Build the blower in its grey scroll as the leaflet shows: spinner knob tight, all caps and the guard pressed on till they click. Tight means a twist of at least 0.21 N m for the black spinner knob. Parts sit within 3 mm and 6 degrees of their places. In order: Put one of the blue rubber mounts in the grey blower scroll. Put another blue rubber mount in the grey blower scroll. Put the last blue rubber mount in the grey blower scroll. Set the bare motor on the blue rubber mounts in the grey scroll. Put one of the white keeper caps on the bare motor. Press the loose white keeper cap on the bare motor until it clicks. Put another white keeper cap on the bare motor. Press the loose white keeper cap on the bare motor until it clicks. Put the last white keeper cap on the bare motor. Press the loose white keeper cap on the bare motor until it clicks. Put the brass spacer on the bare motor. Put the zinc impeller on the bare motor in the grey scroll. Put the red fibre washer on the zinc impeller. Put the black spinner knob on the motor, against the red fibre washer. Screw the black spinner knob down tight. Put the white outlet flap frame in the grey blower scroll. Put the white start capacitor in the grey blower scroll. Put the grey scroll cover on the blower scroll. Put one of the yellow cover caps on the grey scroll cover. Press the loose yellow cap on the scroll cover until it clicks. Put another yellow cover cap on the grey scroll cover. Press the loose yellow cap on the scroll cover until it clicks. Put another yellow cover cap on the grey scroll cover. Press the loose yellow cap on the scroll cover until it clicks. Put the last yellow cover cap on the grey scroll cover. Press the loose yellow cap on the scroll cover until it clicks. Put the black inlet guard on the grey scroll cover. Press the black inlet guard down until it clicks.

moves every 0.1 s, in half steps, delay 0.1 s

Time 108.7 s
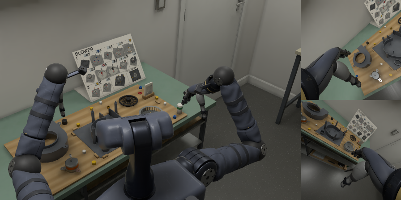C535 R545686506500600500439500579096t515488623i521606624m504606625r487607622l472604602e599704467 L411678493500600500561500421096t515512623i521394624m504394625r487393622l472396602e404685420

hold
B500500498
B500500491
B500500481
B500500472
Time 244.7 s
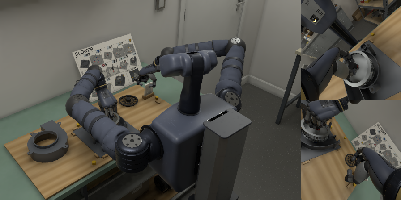C535 R496717592500600500404500529018t517523606i517570608m506543574r490540566l479539560e598653579 L449734550501600500440500580020t516472624i524436625m506436625r490457556l478458551e432680496

hold
Lt498491498i499505499m500503499
L502500500500498502500t499497499i500502499m500501499
L502500500500494502500t500501500i500499500m500499500
L502500500500484502500t500502500i500498500m500498500
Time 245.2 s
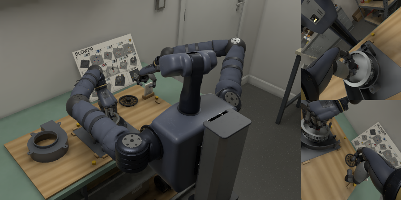C535 R496717592500600500404500529018t517523606i517570608m506543574r490540566l479539560e598653579 L449734550501600500439501579022t516473624i524436625m506436625r490457556l478458551e432680496

L500500502500474502500t500503500i500497500m500497500
L500502500500460502500t500504500i500496500m500495500e476498480
L498502500500448502500t500510500i500488500m500489500r500501502l500501503
L496500499500432502500t499509500i500488500m500489500r500502506
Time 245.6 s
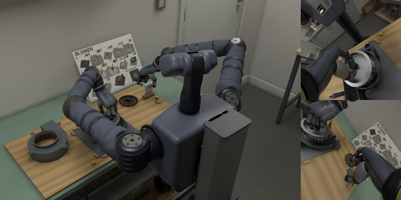C535 R496717593500600500404500530018t517523606i517570608m506543574r490540566l479539560e598653579 L449735551500600500422500562030t516477624i524432625m506432625r490457556l478458551e429680493

L498500500502420500500i500492500r500501504l501502506e446502437
L499498498502406500500r501503504
L499498498502396500500r500502504l500500503e440492409
L500498498502392499500l500500502
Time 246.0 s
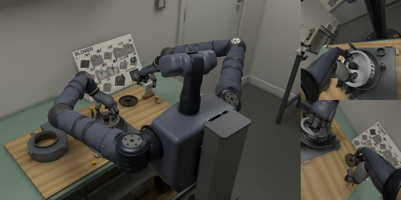C535 R496717592500600500404500529018t517523606i517570608m506543574r490540566l479539560e598654579 L449735551499600500400499504048t515484624i524422625m506422625r490460562l479461557e419681481

L500498498502392499500r500500502l500500502e458472411
L500500498500402498500r500500502
L500498500502416499500r500499501e486444449
L502498500502424500500r500499501
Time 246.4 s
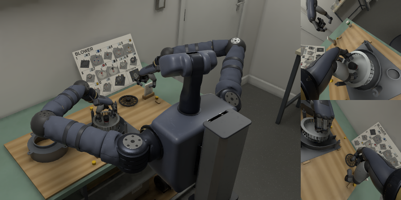C535 R496717592500600500404500529018t517523606i517570608m506543574r490540566l479539560e598653579 L449735550500600500430500429048t515485624i524422625m506422625r490461565l478461559e409672461

L500498500502432500500r500499501
L502500499500438500500
L500500498500442500500
L502500499500442500500e511470507
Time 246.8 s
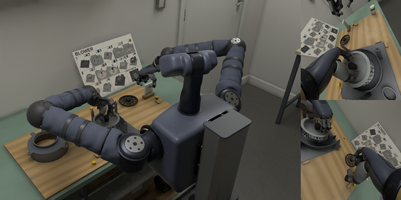C535 R496717592500600500404500529018t517523606i517570608m506543574r490540566l479539560e598653579 L449735550499600500465500406048t515485624i524422625m506422625r490460566l478460559e410662459

L502500500500440500500
L500500500500438500500
L498498501500426500500
L500498502500412500500e519496546
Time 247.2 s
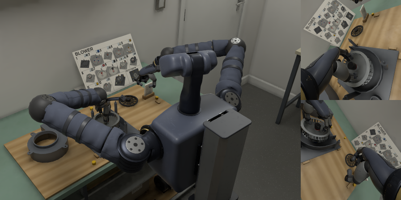C535 R496717592500600500404500529018t517523606i517570608m506543574r490540566l479539560e598653579 L449735550500600499510499401048t515485624i524422625m506422625r490460566l478460559e412657461

L501498502502402500500
L502500500502394500500e542492579
L500502500500392500500
L498500500498394501500e553502583
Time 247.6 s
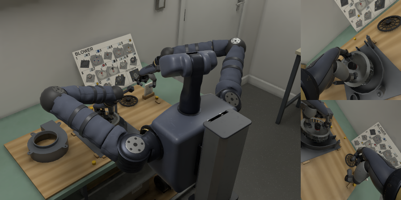C535 R496717592500600500404500529018t517523606i517570608m506543574r490540566l479539560e598654579 L449734550500600501581500442048t515485624i524422625m506422625r490460566l478460559e421656477

L500500500498402500500
L502502499498414500500
L500502498498430500500e534514544
L500500498498446500500
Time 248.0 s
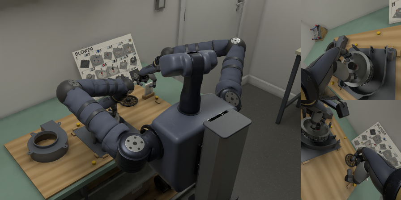C535 R496717592500600500404500529018t517523606i517570608m506543574r490540566l479539560e598653579 L449735550500600501600500497048t515485624i524422625m506422625r490460566l478460559e428659488

L500500500498466500500
L500500500500486500500
hold
hold
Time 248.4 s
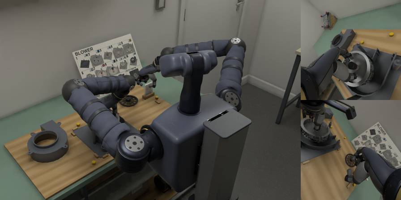C535 R496717592500600500404500529018t517523606i517570608m506543574r490540566l479539560e598653579 L449735550500600500598500518048t515485624i524422625m506422625r490460566l478460559e431660492

L500500500500504500500t500495500i500505500m500505500
L500500500500506500500t500488500i500512500m500512500
L500500500500508500500t500488500i500512500
L500500498500512500500t500492500i500505500
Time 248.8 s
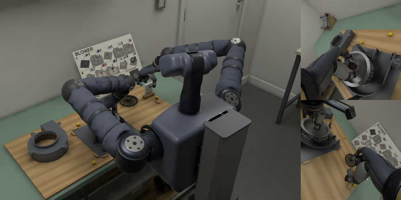C535 R496717592500600500404500529018t517523606i517570608m506543574r490540566l479539560e598653579 L449735550500600501599500515033t515478625i524430626m506430625r490460566l478460559e431660492

L500500498500520500500t500496499i499503499r500500499
L500500500500530500500t500498500i500503500m500503500r500501500
L500500500500544500500i500502500m500501500
L500500500500558500500t500494499i500503500m500503499r500500499l501500499e476482465
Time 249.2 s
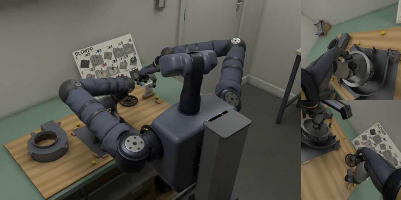C535 R496717592500600500404500529018t517523606i517570608m506543574r490540566l479539560e598653579 L449735550500600500600500496024t516473624i524434625m506434625r490460566l478460559e429659490

L500500498500574500500t500490497i499504498m500504498r500500497l501500497
L499500498500586500500t500489497i499505499
L499500498500594500500t499489497i499506499m500506498r500500497e454494429
L498498500500600500500r500500497l500500498
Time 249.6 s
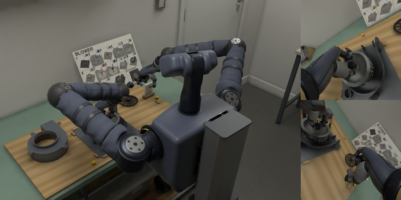C535 R496717592500600500404500529018t517523606i517570608m506543574r490540566l479539560e598654579 L449735550500600500581500442021t516471624i524436625m506435625r490460563l479460557e422657480

L498498500500600500500l500500498e458504421
L498500500500598500500r500500497l500499498
L500500498500588500500e478502447
L500500498500576498500r500499497l500499498e492488467
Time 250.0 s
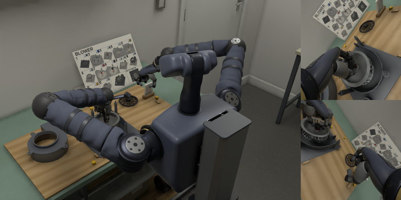C535 R496717592500600500404500529018t517523606i517570608m506543574r490540566l479539560e598654579 L449735550499600499521499402020t516471624i524436626m506435625r490460560l479460554e414657464

L498500500500566498500
L498500500500560498500e497498489
L498500501500556498500i499505498r500499498l500499498
L500500502500558500500
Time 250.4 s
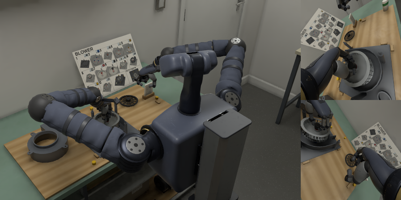C535 R496717592500600500404500529018t517523606i517570608m506543574r490540566l479539560e598654579 L449735550499600500473499404020t516471624i524436626m506435625r490460558l478459553e412656459

L500498502500562500500
L500498502500572500500t499489497r499498499
L500500502500582500500e500562527
L500500502500590500500
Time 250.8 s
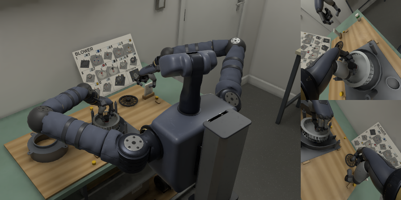C535 R496717592500600500404500529018t517523606i517570608m506543574r490540566l479539560e598654579 L449735550499600500431499428021t516472624i524436625m506436625r490458556l478458551e409668460

L500500502500596500500
L500500502500600500500e534532579
L501500502500602500500
L502498500500602502500e554504590
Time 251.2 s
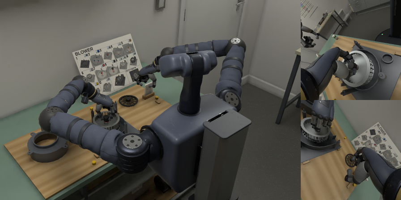C535 R496717592500600500404500529018t517523606i517570608m506543574r490540566l479539560e598654579 L449735550500600501400500491020t516471624i524436625m506435625r490457556l478458551e414678472

L502500500498602501500
L502500500498596501500
L502498500498586501500t497489497i500504499m500504499e557498562
L502498500499570504500
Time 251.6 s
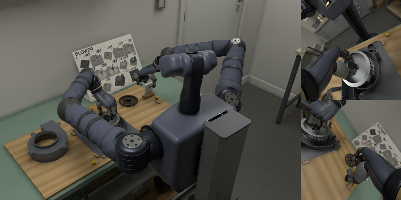C535 R496717592500600500404500529018t517523606i517570608m506543574r490540566l479539560e598654579 L449735550501600501424500565020t516472624i524436625m506436625r490457556l478458551e428679492

L502498500499554504500
L504498499499534504500
hold
L502498499498504501500
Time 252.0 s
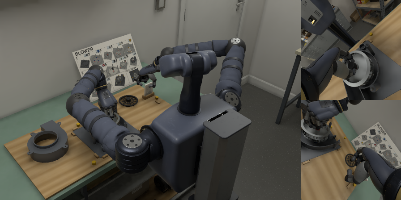C535 R496717592500600500404500529018t517523606i517570608m506543574r490540566l479539560e598654579 L449735550500600501443499582021t515471624i524436625m506435625r490457556l478458551e432679496

hold
hold
hold
L502498500500498502500t499495499i499502500m500502499
L502500500500492502500t500501500i500499500m500499500
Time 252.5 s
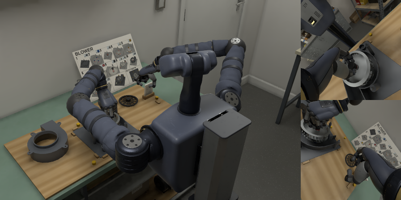C535 R496717592500600500404500529018t517523606i517570608m506543574r490540566l479539560e598654579 L449735550501600500444500583021t515471624i524436625m506435625r490457556l478458551e432679496

L502500500500482502500t500502500i500498500m500498500
L502498500500472502500t500503500i500497500m500497500e487496486
L500498498500460502500t500503500i500496500m500496500
L499500498502446500500t500508500i500491500m500492500r500501502l500501502
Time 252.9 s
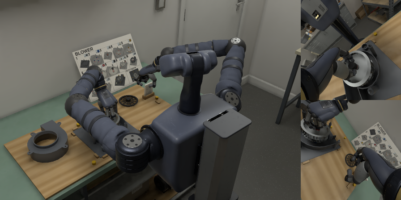C535 R496717593500600500404500529018t517523606i517570608m506543574r490540566l479539560e598653579 L449735550500600500431500573026t515475624i524434625m506433625r490457556l478458551e431679495

L497502497502430500500t500510500i500489500m500490500r500501504e454502452
L498500500500416500500t500508500m500492500r501503505l501502505
L500498500500404500500r500501506l501501503e443496422
L500498500500396500500
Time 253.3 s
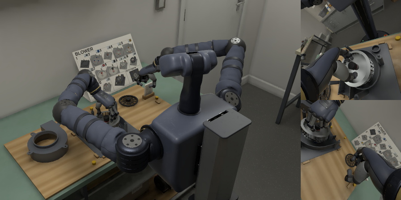C535 R496717592500600500404500529018t517523606i517570608m506543574r490540566l479539560e598653579 L449735550499600500403499525046t515484624i524423625m506423625r490460560l478460555e422679485

L498498500502392499500i499499500r500500504l501501503e448478404
L499500498502392499500r500500502
L499500498502400499500r500500502
L502500500502412499500l500500502e488442450
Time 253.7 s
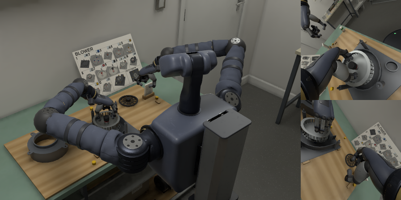C535 R496717592500600500404500529018t517523606i517570608m506543574r490540566l479539560e598654579 L449735550499600500414499449048t515485624i523422625m506422625r490460565l479461558e411675467

L502500500500422500500r500500501
L500498500500432500500
L500498498502440500500e521422499
L500498498502446500500
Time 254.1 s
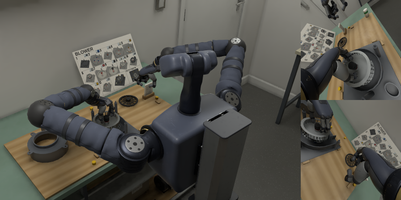C535 R496717592500600500404500529018t517523606i517570608m506543574r490540566l479539560e598654579 L449735550499600500459500409048t515485624i523422625m506422625r490460566l479461560e412657460

L500498498500448498500e524446512
L502500500499448498500e507488506
L500502500498446500500e493524504
L500500502500432502500e484554508
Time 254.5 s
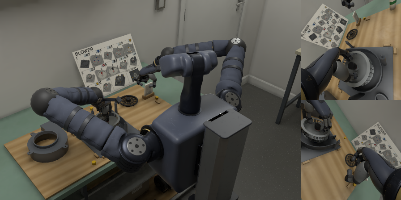C535 R496717592500600500404500529018t517523606i517570608m506543574r490540566l479539560e598654579 L449735550500600499492499400048t515485624i523422625m506422625r490460566l479461560e415651461

L498498501502414500500e491558527
L498498501502400500500
L501500502500394500500
L504500501500392502500e548496588
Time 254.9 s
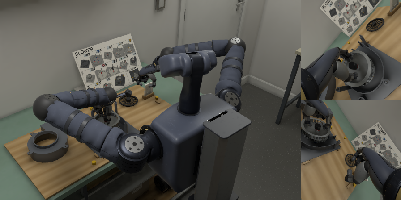C535 R495717592500600500404500529018t517523606i517570608m506543574r490540566l479539560e598653579 L449735550500600500554500416048t515485624i523422625m506422625r490460566l479461560e414660466

L502500500500392502500
L500500500498402501500e555498578
L500502498498414500500
L500500498498430500500e538504547
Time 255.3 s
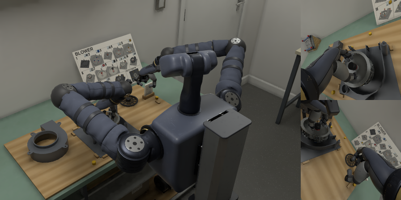C535 R496717592500600500404500529018t517523606i517570608m506543574r490540566l479539560e598654579 L449734550500600501599500484048t515485624i523422625m506422625r490460566l479461560e426661486

L502500499498448500500
L502500500500468500500
hold
hold
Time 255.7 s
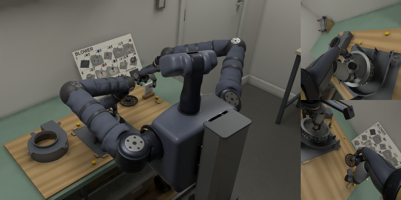C535 R496717592500600500404500529018t517523606i517570608m506543574r490540566l479539560e598653579 L449735550500600501600500510048t515485624i523422625m506422625r490460566l479461560e430662491

L499500498498504500500t500498500i500501500m500502500
L500500500500506500500t500490500i500510500m500510500
L500500500500508500500t500488500i500512500m500512500
L500498498500512500500t500489500i500512500m500512500
